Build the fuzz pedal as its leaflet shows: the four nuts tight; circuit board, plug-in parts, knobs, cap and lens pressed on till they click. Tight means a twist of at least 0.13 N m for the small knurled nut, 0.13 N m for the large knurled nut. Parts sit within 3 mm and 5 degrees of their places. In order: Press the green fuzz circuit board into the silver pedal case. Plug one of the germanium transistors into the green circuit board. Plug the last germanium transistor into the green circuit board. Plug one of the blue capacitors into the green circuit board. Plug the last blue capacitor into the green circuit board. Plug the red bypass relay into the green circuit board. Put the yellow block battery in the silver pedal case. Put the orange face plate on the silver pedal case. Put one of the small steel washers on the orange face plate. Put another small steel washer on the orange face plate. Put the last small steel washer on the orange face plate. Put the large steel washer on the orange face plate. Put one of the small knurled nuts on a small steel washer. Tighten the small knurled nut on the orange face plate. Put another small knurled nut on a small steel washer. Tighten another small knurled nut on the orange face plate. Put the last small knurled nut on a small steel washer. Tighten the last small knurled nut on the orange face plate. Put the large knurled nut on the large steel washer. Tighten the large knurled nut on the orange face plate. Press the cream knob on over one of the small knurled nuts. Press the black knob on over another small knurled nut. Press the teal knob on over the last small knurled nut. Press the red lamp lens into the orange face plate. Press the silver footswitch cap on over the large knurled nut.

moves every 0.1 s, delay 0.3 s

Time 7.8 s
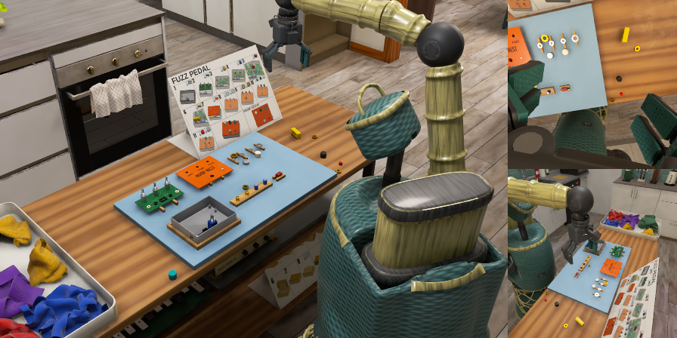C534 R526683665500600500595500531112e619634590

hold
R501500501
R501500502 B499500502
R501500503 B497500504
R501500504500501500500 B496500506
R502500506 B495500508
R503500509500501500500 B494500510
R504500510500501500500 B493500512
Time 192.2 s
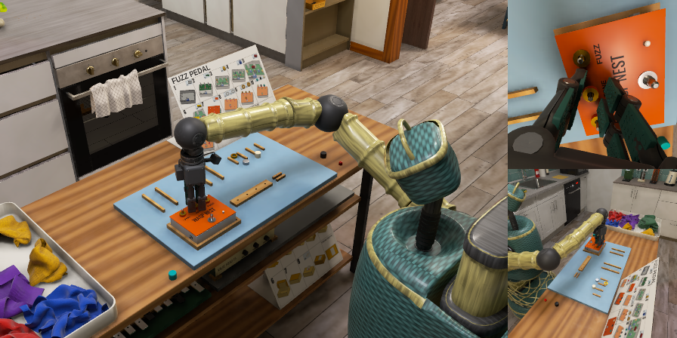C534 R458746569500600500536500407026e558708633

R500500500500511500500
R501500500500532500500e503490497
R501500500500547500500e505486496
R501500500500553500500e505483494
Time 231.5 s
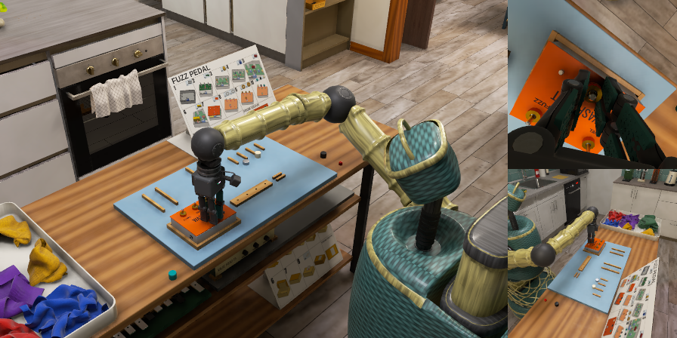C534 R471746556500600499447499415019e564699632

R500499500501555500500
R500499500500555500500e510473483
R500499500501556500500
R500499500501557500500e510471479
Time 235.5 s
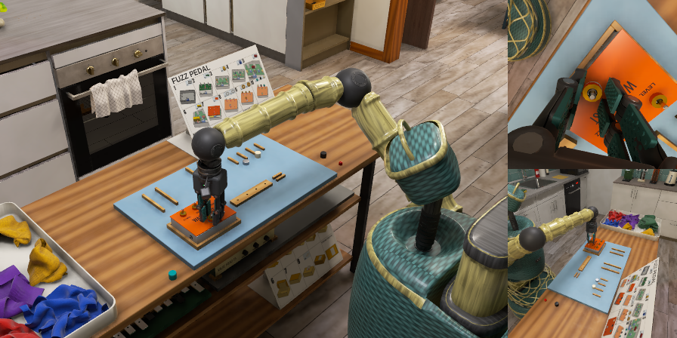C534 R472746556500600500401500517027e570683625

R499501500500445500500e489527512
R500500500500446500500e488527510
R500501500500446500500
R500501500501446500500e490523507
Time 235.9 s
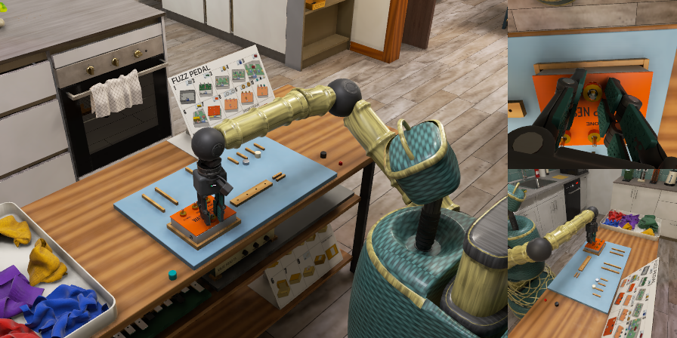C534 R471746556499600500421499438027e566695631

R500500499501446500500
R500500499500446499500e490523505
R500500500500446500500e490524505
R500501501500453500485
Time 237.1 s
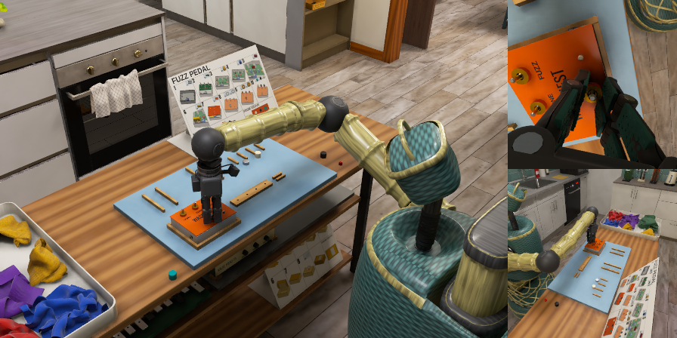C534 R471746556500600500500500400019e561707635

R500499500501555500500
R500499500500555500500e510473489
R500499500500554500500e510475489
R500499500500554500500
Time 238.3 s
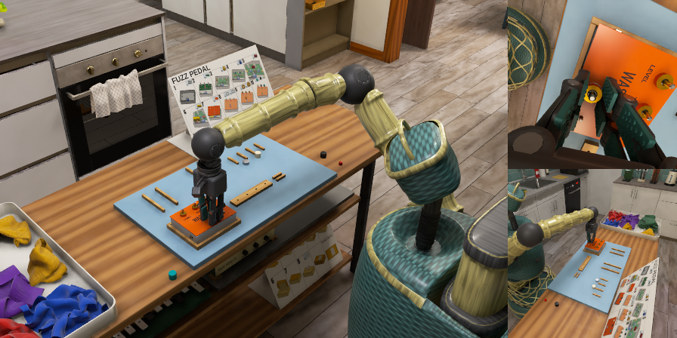C534 R472746556500600500439500579019e574673617

R500499500500560500500e509471465
R500499500501560500500
R500499500501560500500e508474458
R500499500501560499500
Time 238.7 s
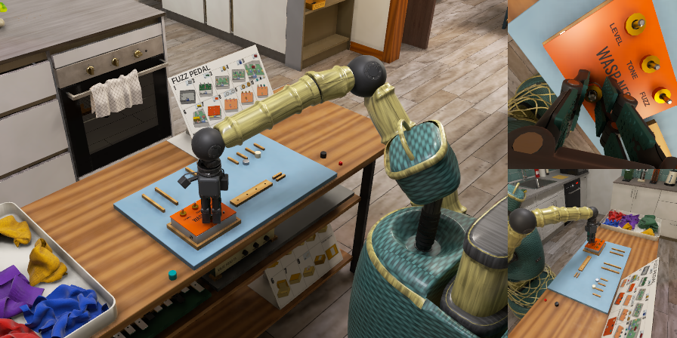C534 R471746556500600500523500597019e579661604

R500499500500560500500e506478453
R500499500501560500500
R500499500501556500500e504483450
R500499500501535500500
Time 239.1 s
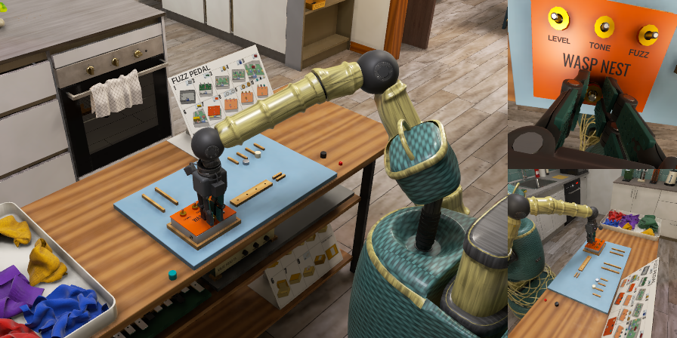C534 R471746556500600499591500543019e582651585

R500499500501512500500
hold
hold
R500499500500499500514
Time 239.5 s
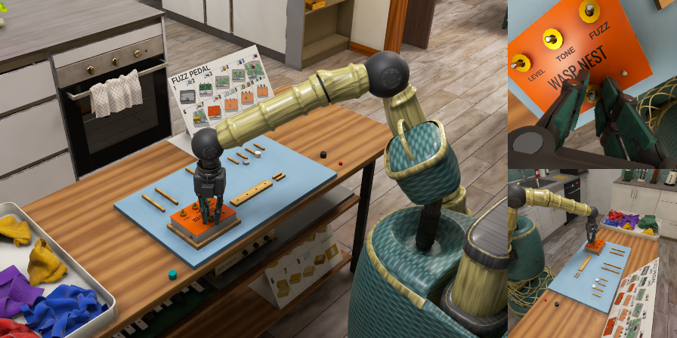C534 R471746556500600500600500490019e583646572

R500499500500494500508
R500499500500474500500
R500500500500453500500e497513542
R500501501500442500500
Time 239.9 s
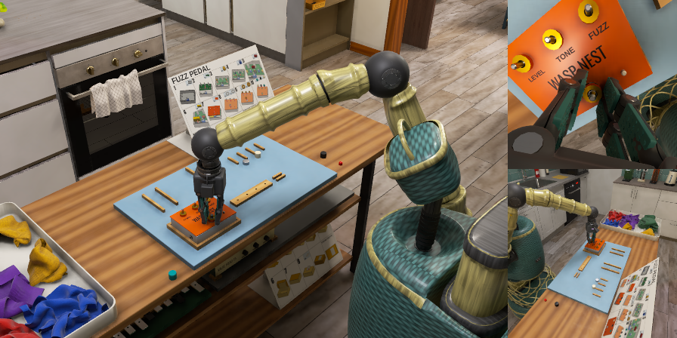C534 R471746556500600500600500492032e583646572

R500501500500440500500e494522550
R500500499500441500500
R500500500500441500500e492526543
R500500500500441500500
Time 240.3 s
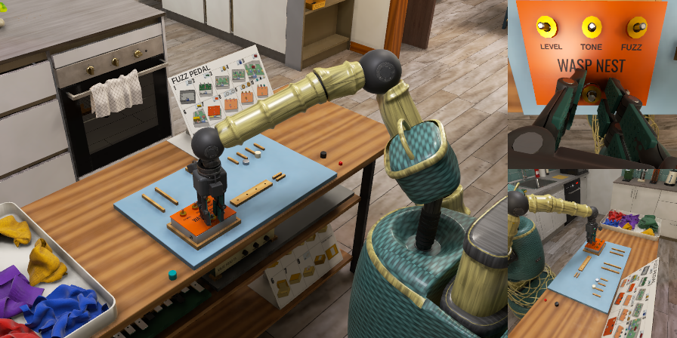C534 R471746556500600500575500566027e581653591

R500500500500440500500e490529537
R500500500500441499500
R500501500500441499500e488531531
R500501499500441500500
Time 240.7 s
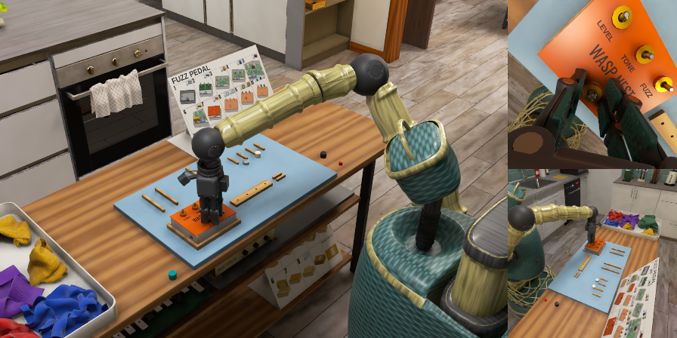C534 R471746556500600500496500600027e578664608

R500501500500442500500e489530526
R500500499500444500500
R500500500500444500500e489529520
R500500500500443500500
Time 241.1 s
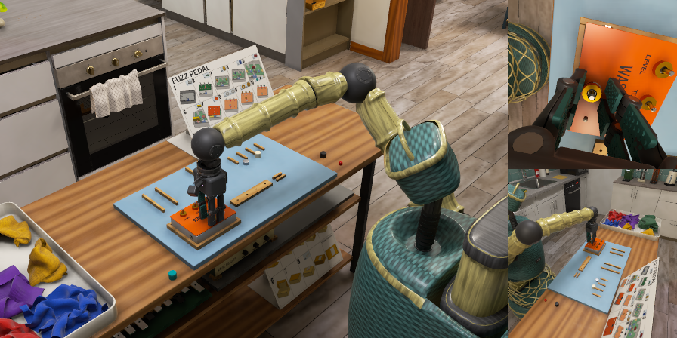C534 R472746556500600500421500561027e573677620

R500501500500443500500e489529516
R500500499500444500500
R500500500500445500500e489526512
R500500500500446500500e488526510
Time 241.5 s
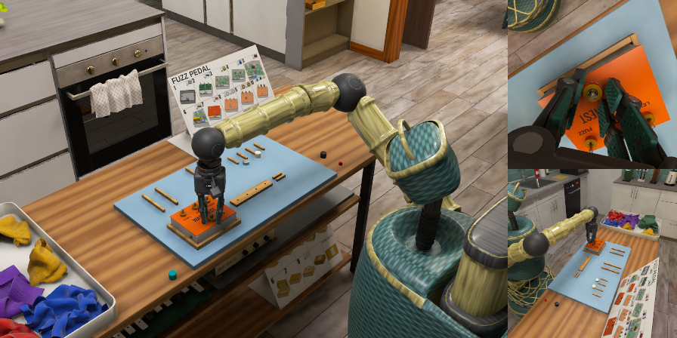C534 R471746556500600500400500491027e569686626

R500501500500447500500e489525509
R500501499501446500500e490524507
R500500499501446500500
R500501500500446499500e490523505
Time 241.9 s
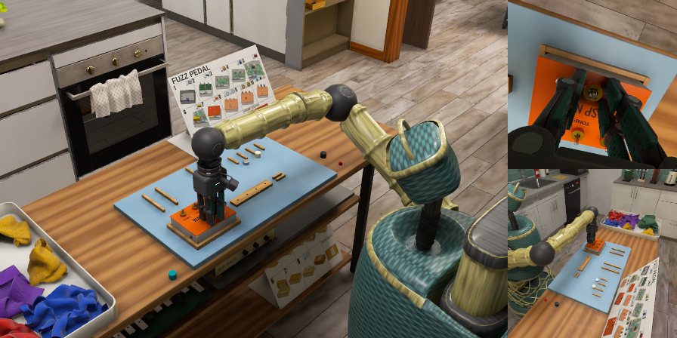C534 R471746556500600500446499416027e564700633

R500500500500446499500
R500500500500448500485e491521504
R500499499500465500500
R500501500500488500500
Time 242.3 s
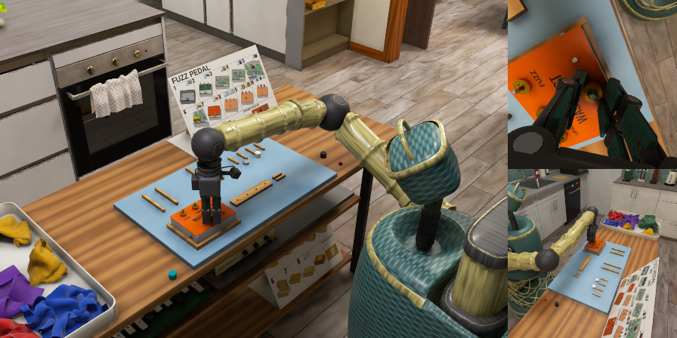C534 R471746556500600500524500403027e560710635

R500501500500517500500e503494499
R500501501500541500500e506485497
R500501501500553500500e508480496
R500501501500555500490e509478495
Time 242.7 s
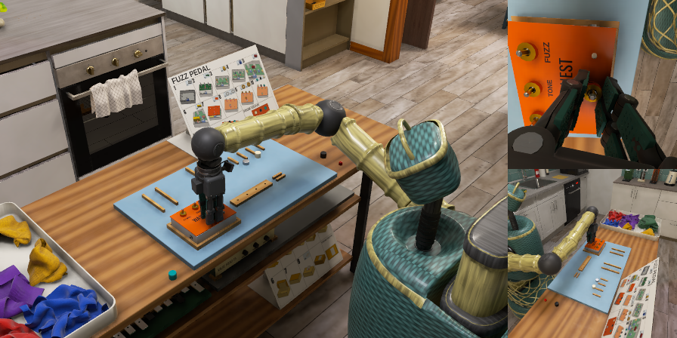C534 R471746556500600500543500410020e559712636

R500501501500555500500e509477494
R500501500501556500500e509476493
R500501500501555500500
R500501500501555500500e510474490
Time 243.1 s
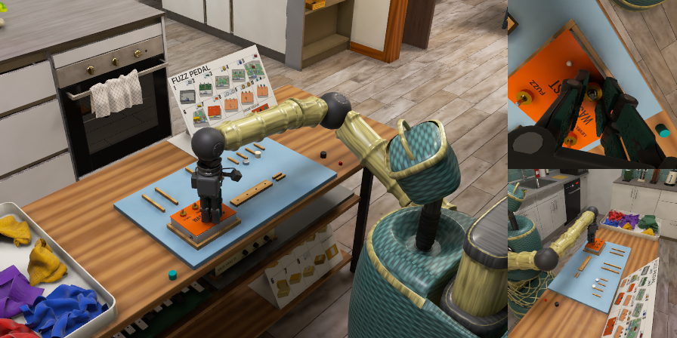C534 R471746556500600499466499406020e562703634

R500501500501555500500
R500501501500555499500e509475487
R500501500500555499500e509475486
R500501500501556500500e509474484
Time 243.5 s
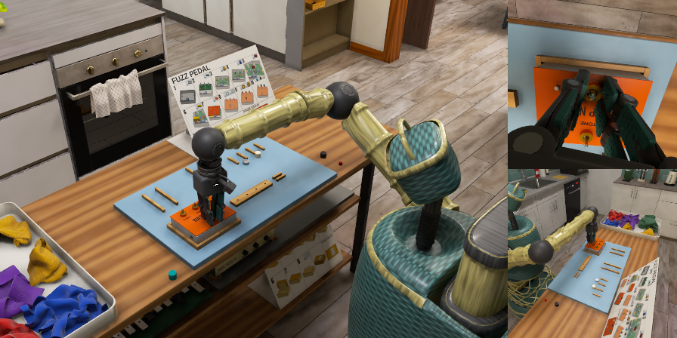C534 R472746556499600500413499451020e566695631

R500501500501557500500
R500501500501557499500e510471479
R500501500500558499500
R500501500500558500500e510471475
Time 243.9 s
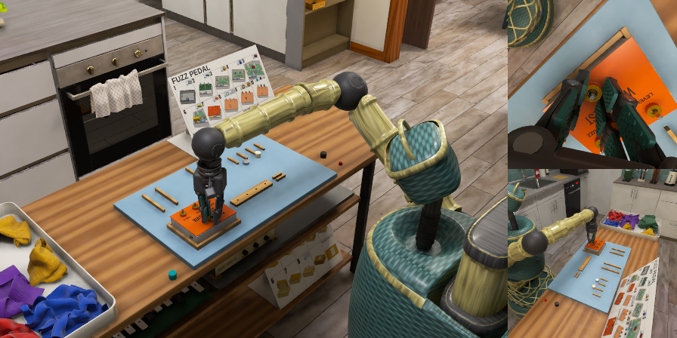C534 R472746556500600500409500541020e571681624

R500501500501559500500
R500501500501560500500e510470468
R500500500501560500500
R500501500501560499500e508472462
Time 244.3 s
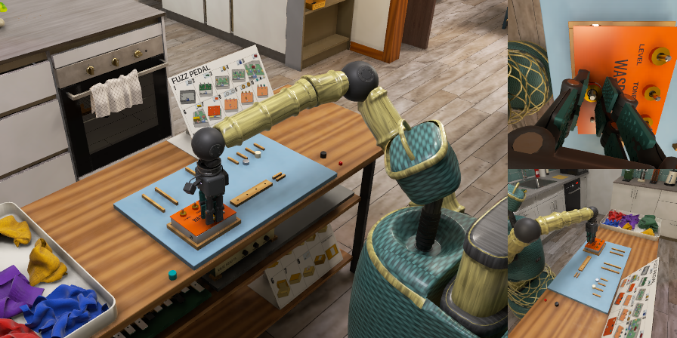C534 R472746556500600499472501596020e576669613

R500501500501561499500
R500501500501560500500e507475457
R500501500501560500500
R500501500501559499500e505479450
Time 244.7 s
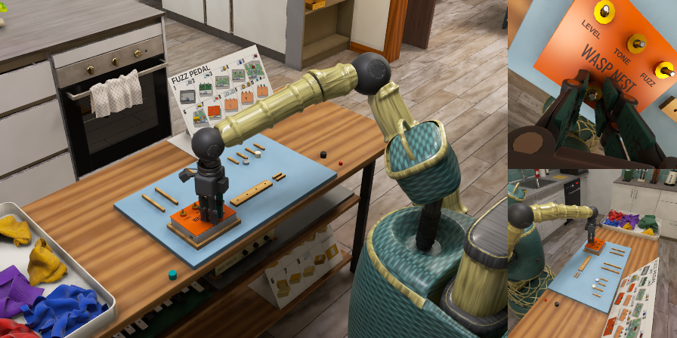C534 R471746556500600499548501588020e579660602

R500500500501559499500
R500500500501543500500e502487461
R500500500501518500500
hold
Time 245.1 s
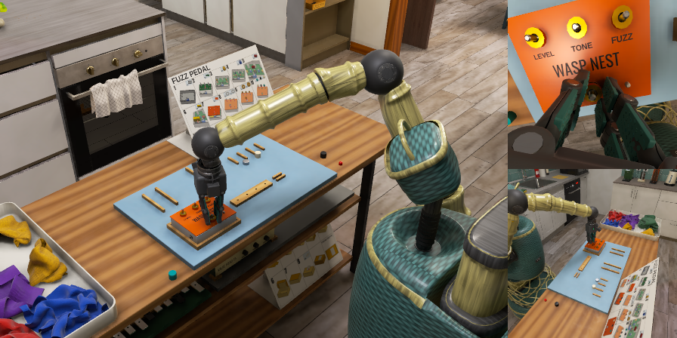C534 R471746556500600499599500517020e582650583

hold
R500500500501498500515
R500500500501494500507
R500500500500474500500
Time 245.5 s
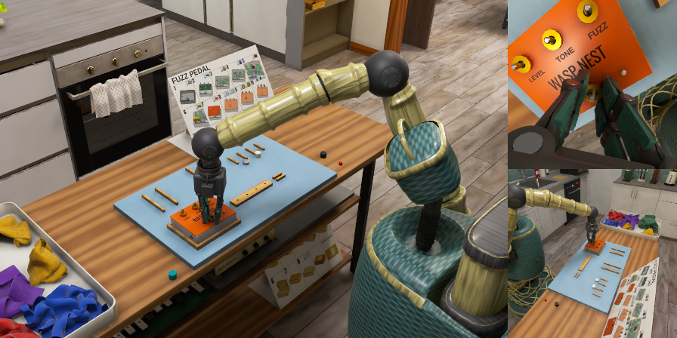C534 R471746556500600499599500490020e583646574

R500500500500452500500e496515542
R500500501500442500500
R500500500500440500500e493523548
R500500499500441499500
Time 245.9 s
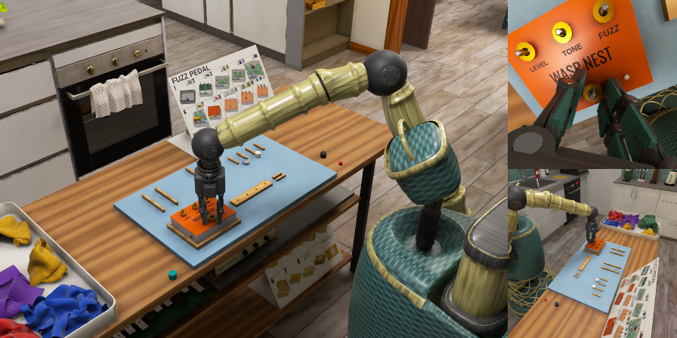C534 R471746556500600500599500516027e583647577

R499501501500441499500e490526542
R499500500500441500500
R500500500500440500500e490529537
R501500499500441500500
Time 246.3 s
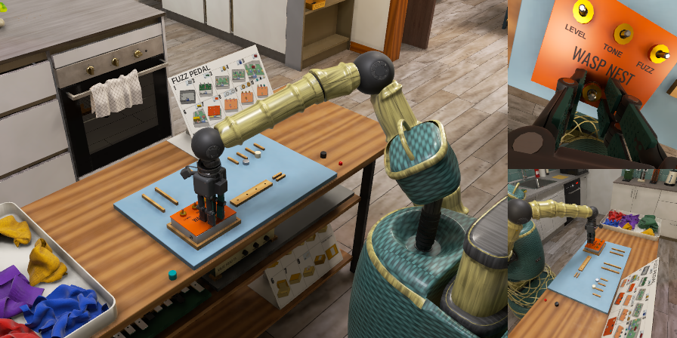C534 R471746556500600500540500592027e579659601

R500501500500441500500e489531531
R500500499500442500500
R500501500500443500500e489530524
R500501499500444499500
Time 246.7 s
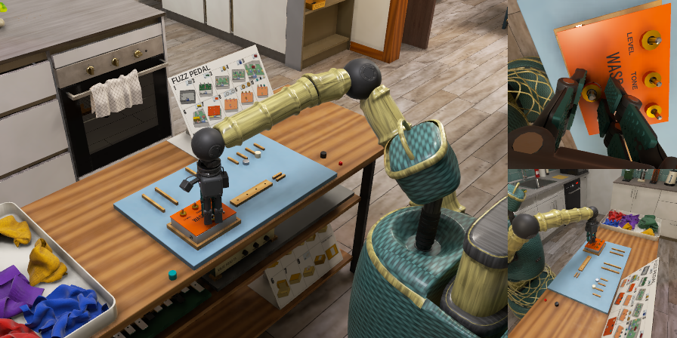C534 R472746556500600500453499588027e575672616

R500501500500443499500e488529519
R500500500500443500500e489529518
R500500500500444500500e490529516
R500500499500444500500
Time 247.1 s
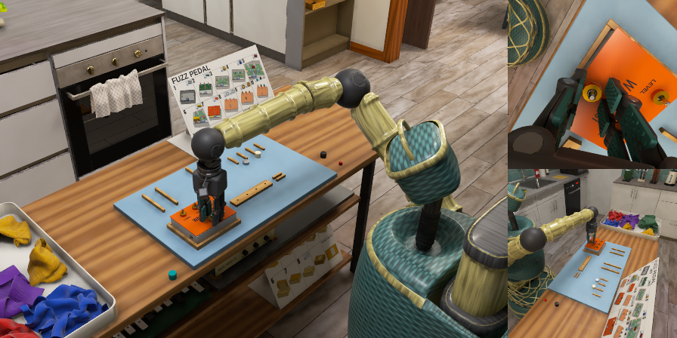C534 R471746556500600500403500523027e570684625

R500501499500445500500e489526511
R500500500500446500500
R500501500500446500500e489525509
R500500499500446500500
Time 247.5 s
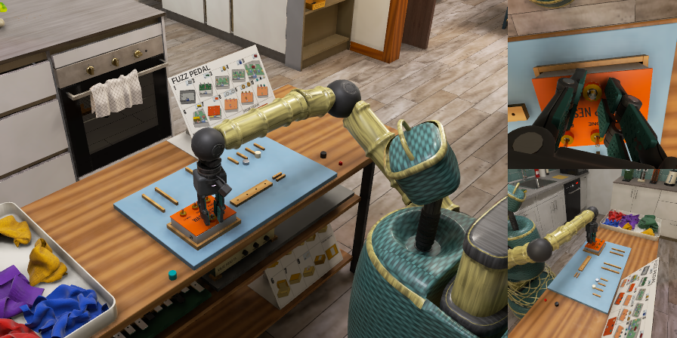C534 R471746556499600500418500443027e566696631

R500501499500446499500e490523506
R500500500501446500500e490524505
R500501500500446500500
R501500500500449500486e491520503
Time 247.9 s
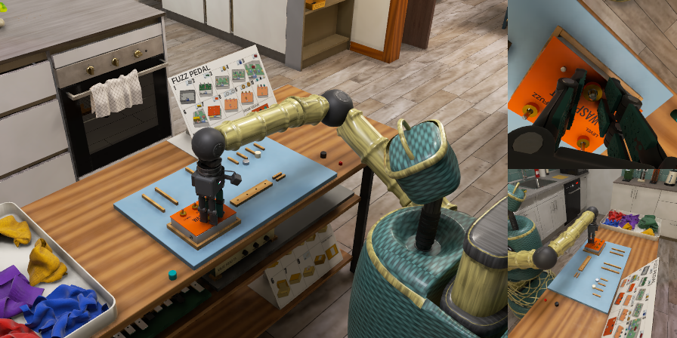C534 R471746556500600500484500401027e561706634

R500500500500465500500
hold
R500500500501517500500
R500500500501541500500e506484497
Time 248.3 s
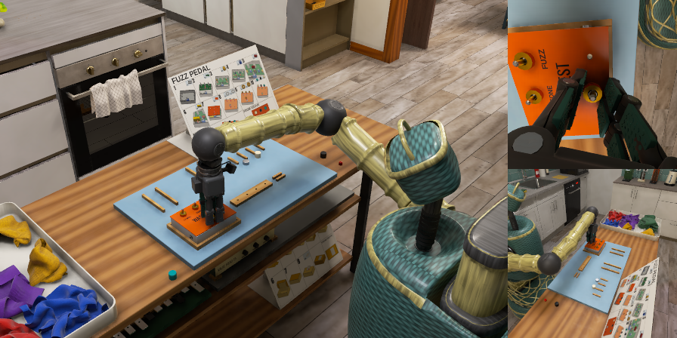C534 R472746556500600500548500412021e559713636

R500500500500553500491
R500500500500556500500e509479496
R500500500500556500500
R500500500500555500500e509477493
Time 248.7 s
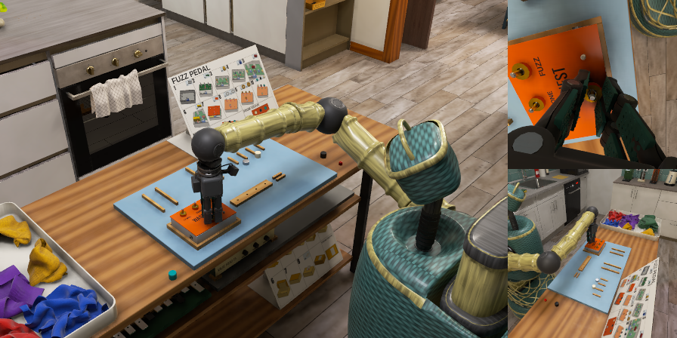C534 R471746556500600500507500400019e560708635

R500500500500555500500
R500500500501554500500e509476491
R500500500501554500500
R500500500500555500500e510475488
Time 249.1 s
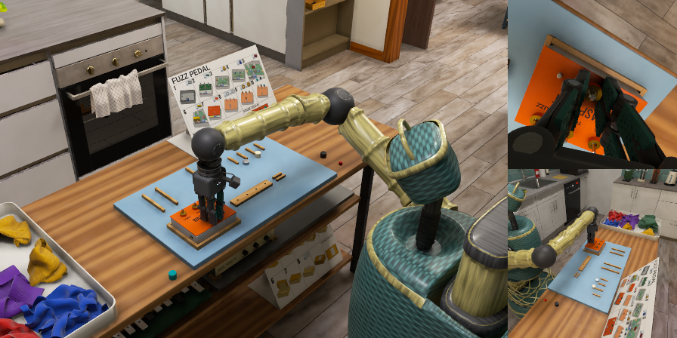C534 R472746556500600499431499428019e564698632

R500500500500555500500
R500500500500556500500e510473484
R500500500501556500500e509473483
R500500500501556499500
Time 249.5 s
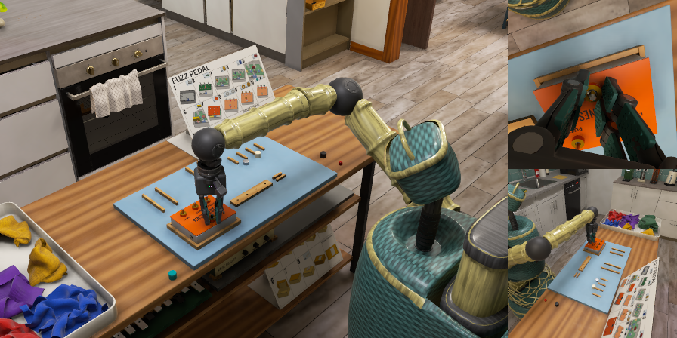C534 R472746556500600499400500501019e569688627

R500500500500557499500e510471478
R500500500501558500500e510472477
R500500500501559500500
R500500500501560500500e511470469
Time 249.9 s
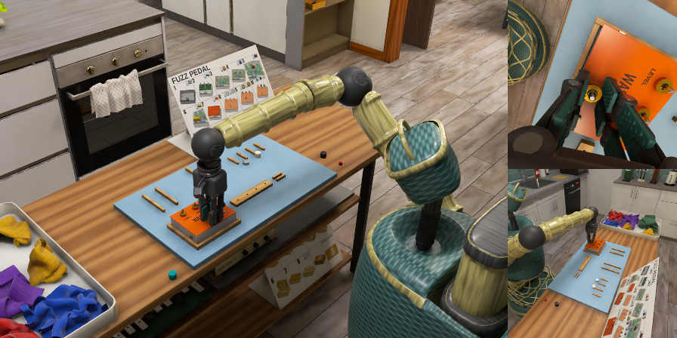C534 R472746556500600500434500575019e573676619

R500500500501560500500
R500500500501559500500e510471464
R500500500501560500500
R500500500500560500500e508474458
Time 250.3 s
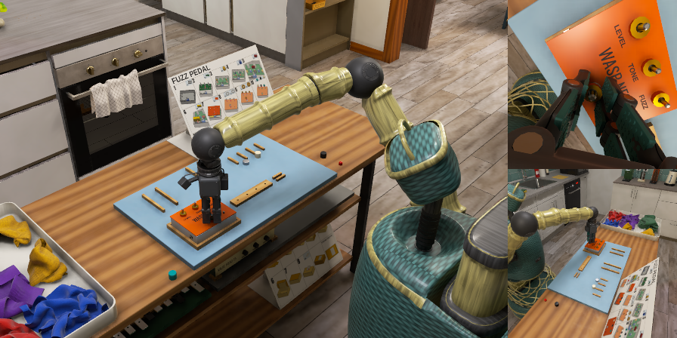C534 R472746556500600500506500600019e577667611

R500500500501560500500
R500500500501560499500e505478452
R500500500501559499500
R500499500501542500500
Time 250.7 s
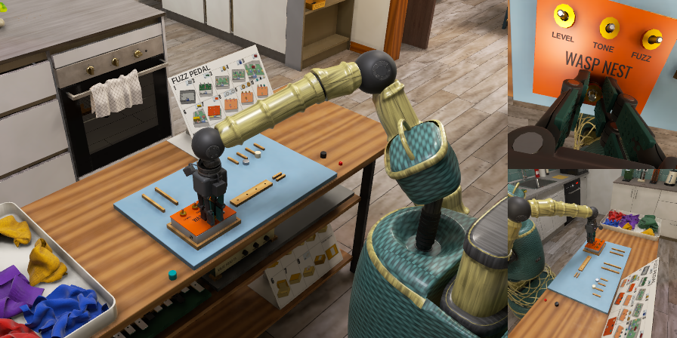C534 R471746556500600499582501558019e581655595

R500499500501518500500
hold
hold
hold
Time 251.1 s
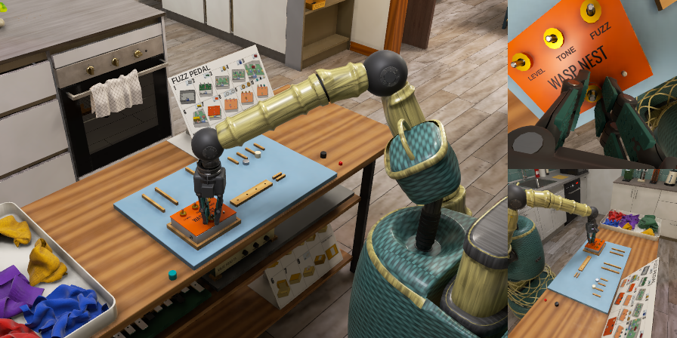C534 R471746556500600500599500490019e583647574

R500499500501498500514e500502504
R500499500501494500508e500503508
R500500500500474500500
R500500500500453500500
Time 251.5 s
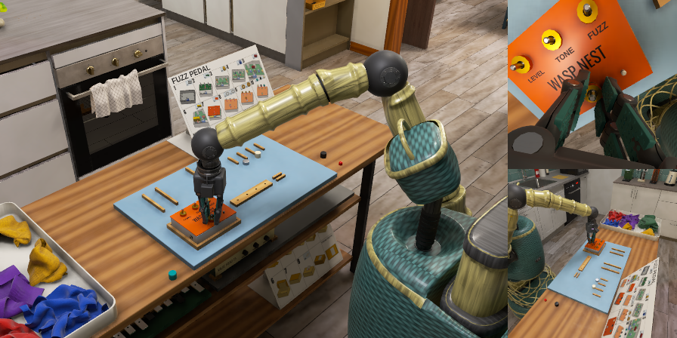C534 R471746556500600500600500490019e583647574

R500501501500442500500e495520548
R500500500500440500500
R500500500500440499500e492525546
R500500499500441499500
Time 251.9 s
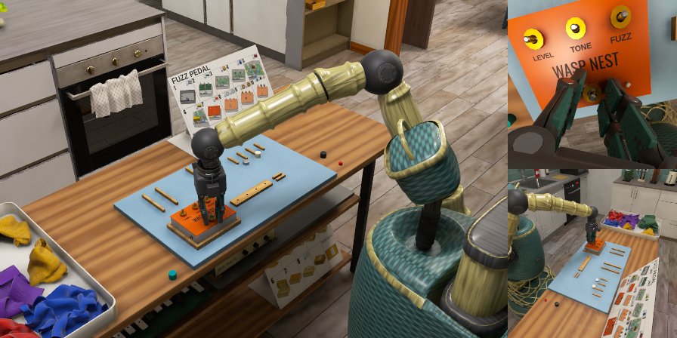C534 R471746556500600501588500547027e582652589

R500501500499441500500e490528539
R500501500499441500500e490530536
R500500501500441500500e489531533
R500500499500441500500
